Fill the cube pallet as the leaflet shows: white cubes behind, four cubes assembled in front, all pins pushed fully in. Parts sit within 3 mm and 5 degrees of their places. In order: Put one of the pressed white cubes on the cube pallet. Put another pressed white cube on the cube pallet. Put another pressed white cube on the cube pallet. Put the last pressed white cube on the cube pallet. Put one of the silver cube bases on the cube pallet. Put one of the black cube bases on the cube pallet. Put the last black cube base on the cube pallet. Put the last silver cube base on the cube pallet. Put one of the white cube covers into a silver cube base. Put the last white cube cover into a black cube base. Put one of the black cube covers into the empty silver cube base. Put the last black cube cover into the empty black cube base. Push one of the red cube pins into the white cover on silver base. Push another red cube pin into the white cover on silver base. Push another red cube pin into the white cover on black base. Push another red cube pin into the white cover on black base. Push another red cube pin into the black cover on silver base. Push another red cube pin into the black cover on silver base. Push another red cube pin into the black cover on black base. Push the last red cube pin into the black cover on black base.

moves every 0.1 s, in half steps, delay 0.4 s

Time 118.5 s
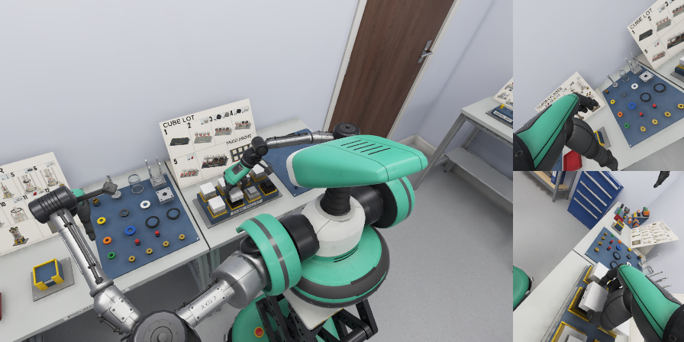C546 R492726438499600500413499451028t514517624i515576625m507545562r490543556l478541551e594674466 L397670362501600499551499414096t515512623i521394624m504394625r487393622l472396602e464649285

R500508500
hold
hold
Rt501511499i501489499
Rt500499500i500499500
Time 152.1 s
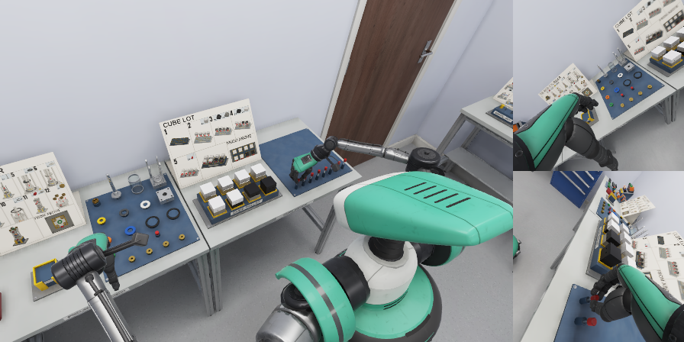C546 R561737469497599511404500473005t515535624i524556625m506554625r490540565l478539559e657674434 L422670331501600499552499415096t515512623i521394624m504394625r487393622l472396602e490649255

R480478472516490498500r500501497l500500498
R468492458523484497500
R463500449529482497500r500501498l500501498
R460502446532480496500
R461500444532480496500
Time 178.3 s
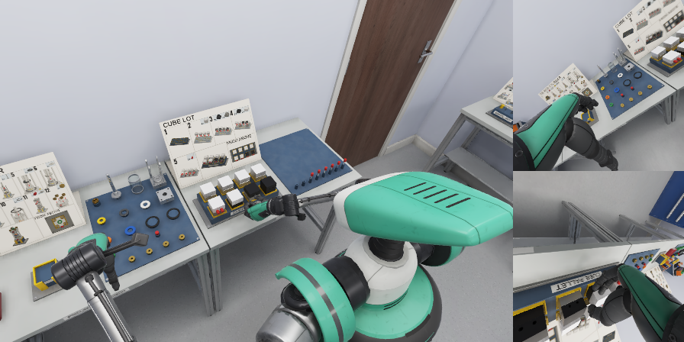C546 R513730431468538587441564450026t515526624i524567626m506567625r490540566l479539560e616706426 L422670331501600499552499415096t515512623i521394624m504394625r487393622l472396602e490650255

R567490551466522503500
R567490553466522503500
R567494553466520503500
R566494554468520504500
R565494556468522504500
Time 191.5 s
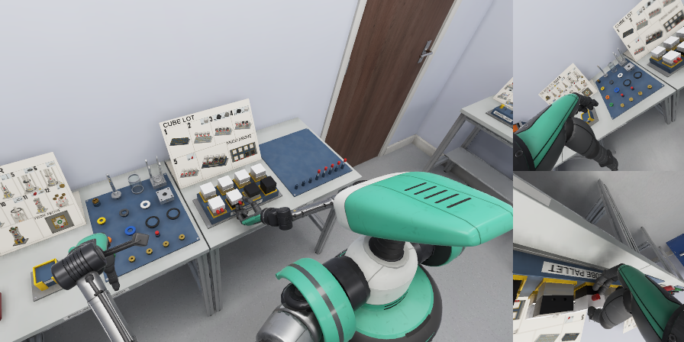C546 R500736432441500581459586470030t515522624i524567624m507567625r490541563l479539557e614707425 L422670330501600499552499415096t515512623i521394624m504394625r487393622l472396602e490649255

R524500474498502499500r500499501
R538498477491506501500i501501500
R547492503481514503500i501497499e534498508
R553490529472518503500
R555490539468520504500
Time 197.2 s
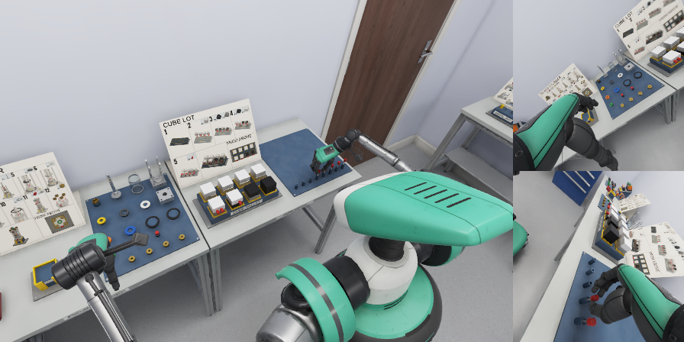C546 R588737484497599511404500473013t515532624i524560626m507560625r490540566l479540559e665692426 L422670331501600499552499415096t515512623i521394624m504394625r487393622l472396602e490649255

Rt500503499i499498499m500499499
Rt501509497i498498498m499498498r500501498l500500499
R500500500t501514496i498497498m499496497r500500497l501500497
Rt501512496i499496498
Ri499494498m500495498r500500497
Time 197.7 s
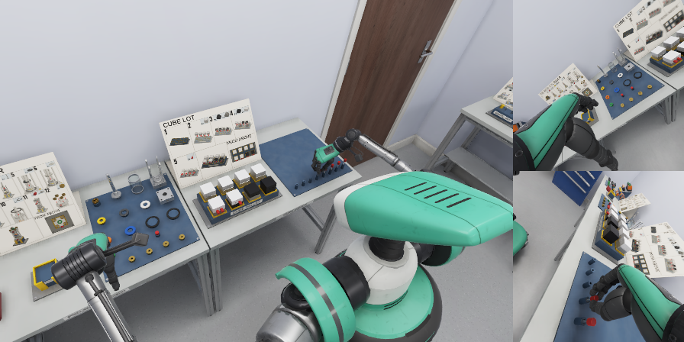C546 R588737484497599511404500473005t515534625i525554626m507555626r490540566l479540559e665692426 L422670331501600499552499415096t515512623i521394624m504394625r487393622l472396602e490649255

R500488500i499493498r500500497l500500498
R500470500l500500498
R500456500i498493497r500500497l500500498
R501452498m500495497l500501498
R497456492503498499500
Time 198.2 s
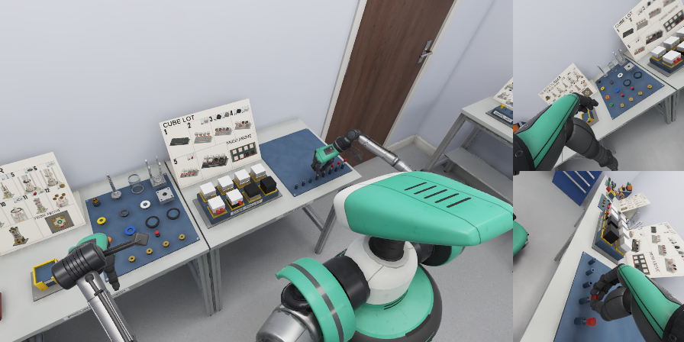C546 R588737484497599511404500473003t515537624i524555626m506555625r490540562l479540556e665692426 L422670331501600499552499415096t515512623i521394624m504394625r487393622l472396602e490649255

R486466481510494498500r500501498l500501498
R474478465519490497500
R460486446525484498500
R452492434529480497500i499494498m499495498r499501498l500501499e518490493
R451494431532480496500
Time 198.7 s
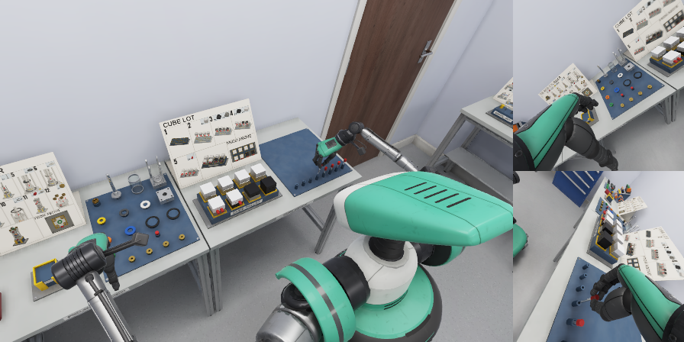C546 R587726483497599513404501472003t515536624i524554625m506554625r490540559l479541553e665689427 L422670331501600499552499415096t515512623i521394624m504394625r487393622l472396602e490649255

R451494431532480496500
R451496431532478496500r500502499
R450496433531478498500
R450496433531480498500
R448496434531480498500
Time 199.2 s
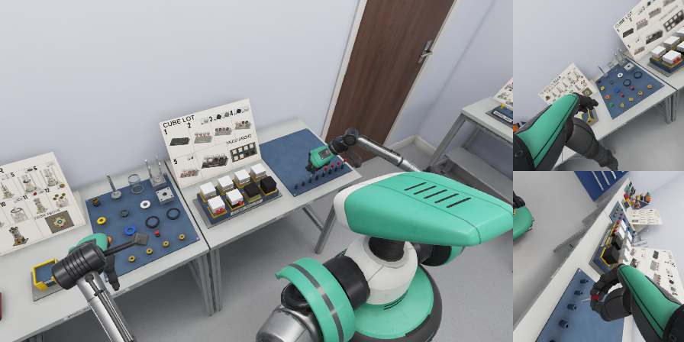C546 R576723469497593537410513459002t515537624i524555625m506554625r490542556l478542551e669687425 L422670331501600499552499415096t515512623i521394624m504394625r487393622l472396602e490649255

R449498437532478496500
R448502438532478496500
R447504440534480497500
R446506444534480497500
R445510446532478496500
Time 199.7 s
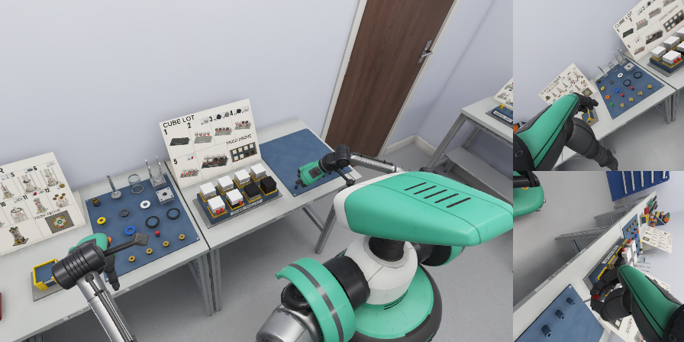C546 R563722454491580559418528450002t515537624i525555625m506553625r490543556l478542551e665690427 L422670331501600499552499415096t515512623i521394624m504394625r487393622l472396602e490649255

R442512447532478496500
R441514451534478497500
R440516452534478497500
R441520455532480496500t500509497i498493497m500497498
R439522459532480496500
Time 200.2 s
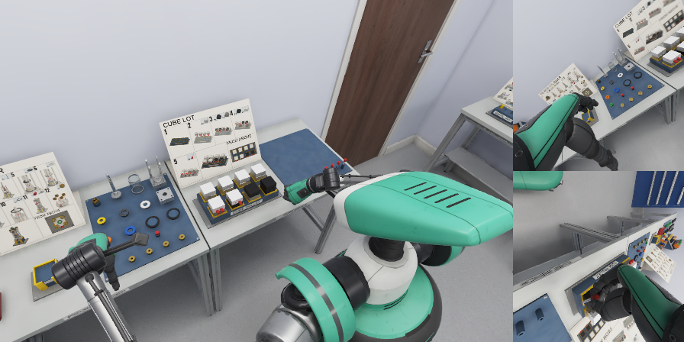C546 R547723439479558579431549446002t515537624i525555625m506553625r490543556l478542551e652697430 L422670331501600499552499415096t515512623i521394624m504394625r487393622l472396602e490649255

R439526461532480496500
R439526461534478497500
R439526461534478497500
R439524461532478496500e437504490
R438526462532478496500
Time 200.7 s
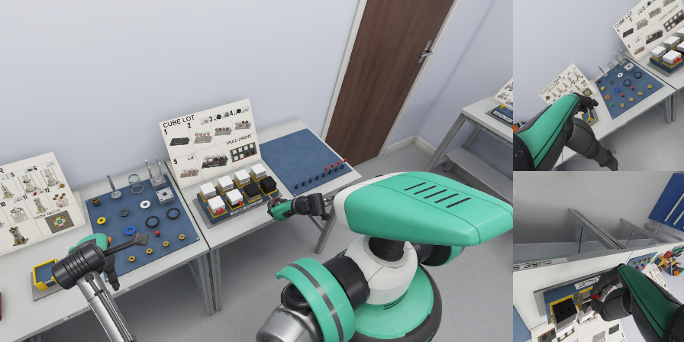C546 R530727428465534588443567452002t515537623i524554625m506554624r490543556l478542551e634704429 L422670331501600499552499415096t515512623i521394624m504394625r487393622l472396602e490649255

R440524468529480497500
R446522473525482498500
R455516487520486498500
R466508509512492498500
R477502518
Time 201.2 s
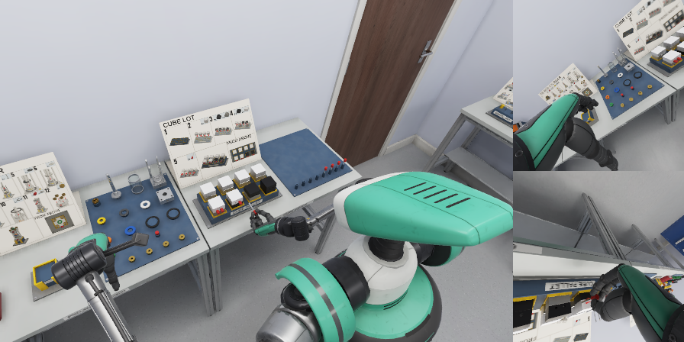C546 R514733418451511586453581463002t515537623i524554625m506554624r490543556l478542551e618706426 L422670331501600499552499415096t515512623i521394624m504394625r487393622l472396602e490650255

R490500513500498500500
hold
hold
R500500500
hold
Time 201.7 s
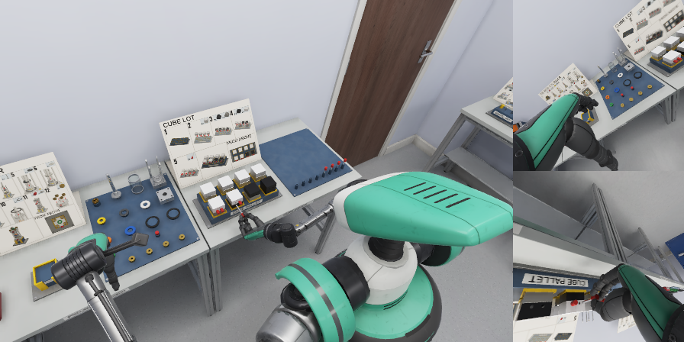C546 R503736417443499582458586472002t515537623i524554625m506554624r490543556l478542551e609706424 L422670331501600499552499415096t515512623i521394624m504394625r487393622l472396602e490650255

hold
hold
R500498500501500498500
hold
Rt502509497i497492497m501497499
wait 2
R500500504498502499500
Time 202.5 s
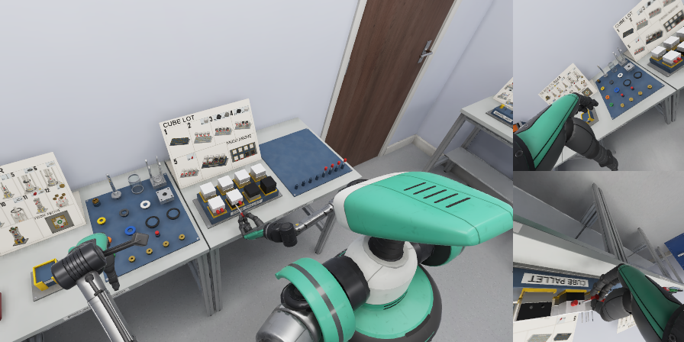C546 R503736417442499582459586471002t515537623i524554625m506554624r490543556l478542551e609706424 L422670331501600499552499415096t515512623i521394624m504394625r487393622l472396602e490650255

R499500506498506499500
hold
R499500502
R499498502
hold
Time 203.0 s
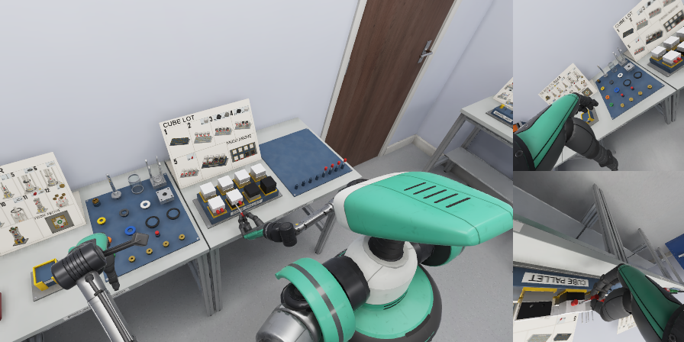C546 R502736417442499582459587472002t515537624i524555625m507554625r490543556l478542551e609706424 L422670331501600499552499415096t515512623i521394624m504394625r487393622l472396602e490650255

hold
hold
hold
R500500500498500499500
R500498500496498498500
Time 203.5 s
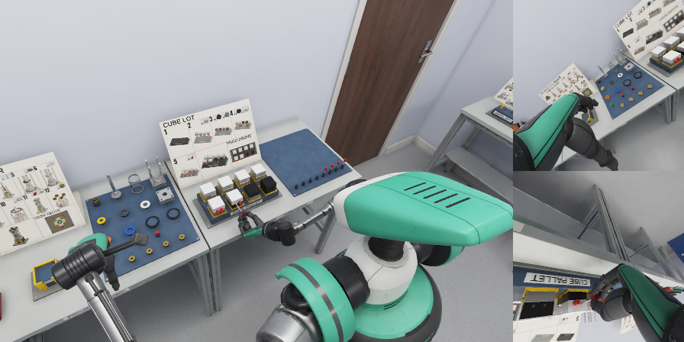C546 R502736419444500583459587472002t515537624i524555625m507554625r490543556l478542551e608706424 L422670331501600499552499415096t515512623i521394624m504394625r487393622l472396602e490650255

R499498502
R498498506
R497500507
R495500507
hold
R499498502
hold
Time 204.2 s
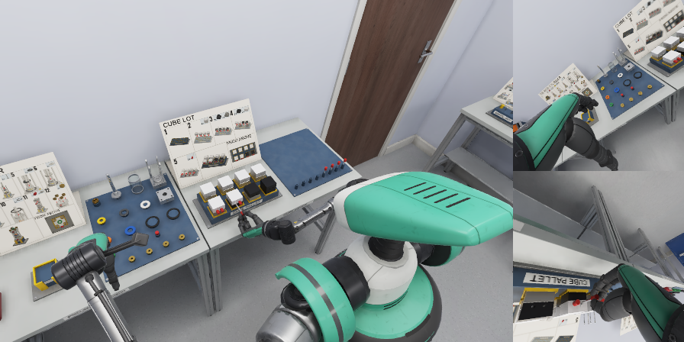C546 R502736419444502583459586470002t515537624i524555625m507554625r490543556l478542551e609706424 L422670331501600499552499415096t515512623i521394624m504394625r487393622l472396602e490650255

hold
R500500500
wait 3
R488500517
R478500532
R474498539
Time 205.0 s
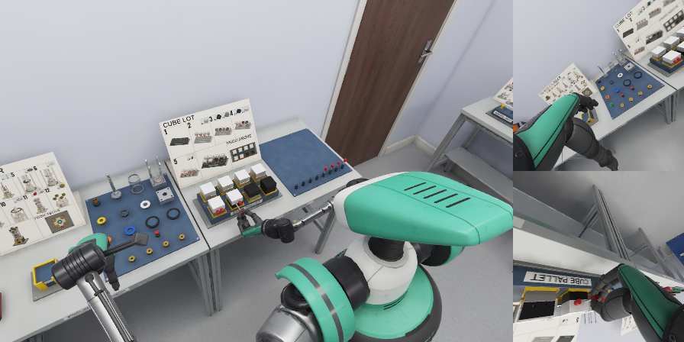C546 R501736420444502583459586470002t515537624i524555625m507554625r490543556l478542551e609705424 L422670331501600499552499415096t515512623i521394624m504394625r487393622l472396602e490650255

R478498536
R484500528
R490500518502500501500
R494500508
hold
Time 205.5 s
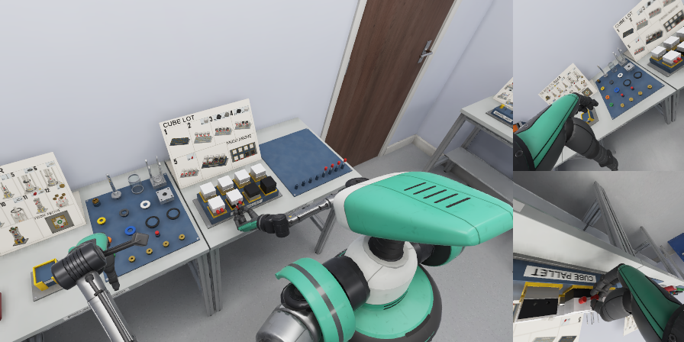C546 R497736426444502583459586470002t515537624i524555625m507554625r490543556l478542551e607704424 L422670331501600499552499415096t515512623i521394624m504394625r487393622l472396602e490650255

hold
R497500503
hold
hold
Rt501508498i499495498m500499500
Rt500503499i500498499
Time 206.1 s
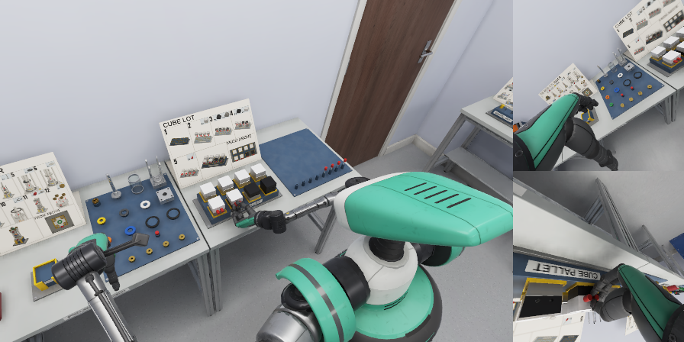C546 R496736430444501583459586471002t515536624i523554625m507554625r490543556l478542551e606704424 L422670330501600499552499415096t515512623i521394624m504394625r487393622l472396602e490650255

Rt500499500i500501500m500501500
Rt500499500i500501500
Rt500498500i499502500m500503500
Rt500498500i500503500m500503500
Rt500494500i500509500m500508500r500499501l500499501
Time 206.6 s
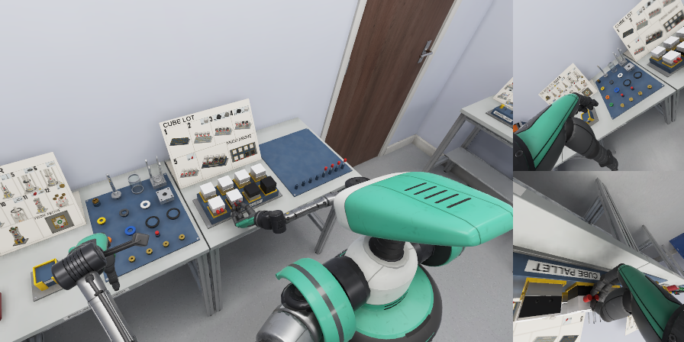C546 R495736430444501583459586471003t515536624i524554625m507553625r490543556l478542551e606703424 L422670330501600499552499415096t515512623i521394624m504394625r487393622l472396602e490650255

Rt500490500i501513500m500511500r500499502l500500503
Rt500489500i500514500r500498506l501498505
Rt501491500i500512500r500499504l500499503
R502500501i500510501r500499507l501498505
Rt500502501m500500501r500499505
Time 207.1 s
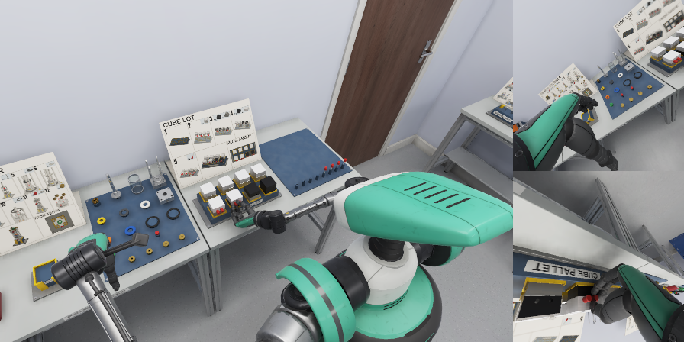C546 R495736430444501583459586471013t515531624i524559625m507559625r490543556l478541552e606703424 L422670330501600499552499415096t515512623i521394624m504394625r487393622l472396602e490650255

R503502497t500505501i501508503l501499503
R515502480498500499500l500500502
R532500470494504499500r500500501l500500501
R549494488484510502500i501502501
R560486517477516503500i500495500
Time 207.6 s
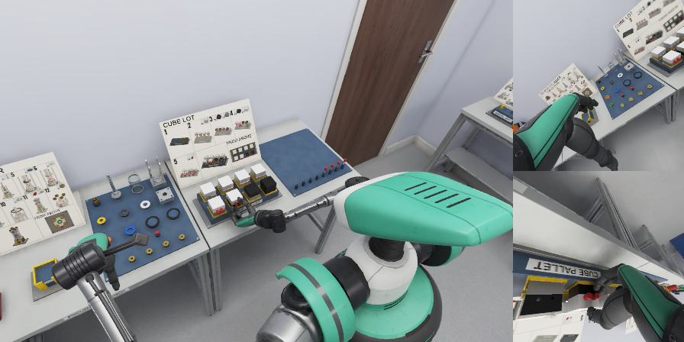C546 R495735430444501583459586471030t515521624i523567624m507567625r490541564l479539558e606703424 L422670331501600499552499415096t515512623i521394624m504394625r487393622l472396602e490650255

R568484534471518503500i500493499
R570484539468520504500e565488521
R571482542467522505500
R571480542467522505500
R573482542468522504500
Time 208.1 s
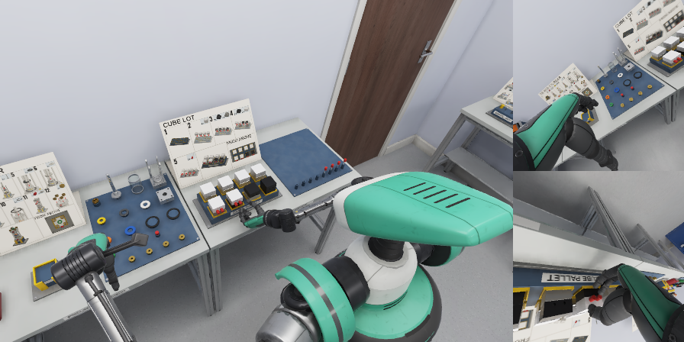C546 R505735428449509586456583465028t515526625i524573627m507566626r490540566l478539560e613705426 L422670330501600499552499415096t515512623i521394624m504394625r487393622l472396602e490650255

R572482544468522504500
R571484543466522503500
R571486543466522503500
R570486545468522504500
R569486547468522504500
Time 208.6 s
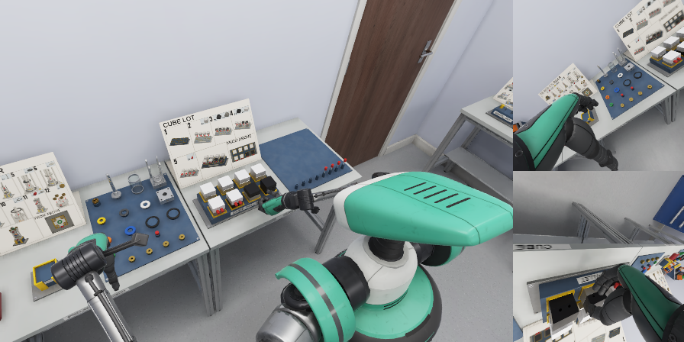C546 R524731438464532587445568452025t515526625i524567626m507566626r490540566l479539560e631702430 L422670331501600499552499415096t515512623i521394624m504394625r487393622l472396602e490650255

R568488549468520504500
R567490551466520503500
R567492551466522503500
R567492553468522504500
R566494554468522504500
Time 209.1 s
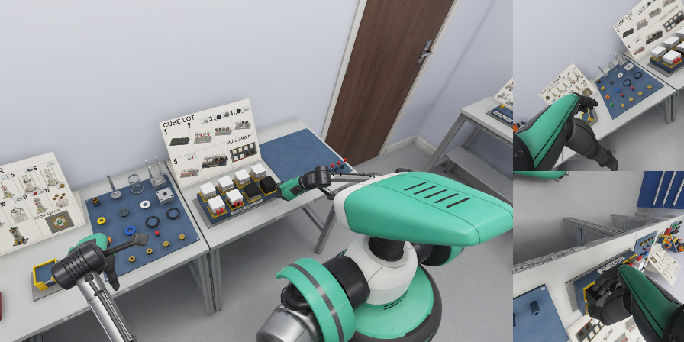C546 R545727450480559578431549446025t515526625i524567626m507566626r490540566l479539560e649696431 L422670331501600499552499415096t515512623i521394624m504394625r487393622l472396602e490650255

R568496555468520504500
R565498556468520504500
R565498556468520504500e525478491
R564498558466522503500
R566498559466522503500
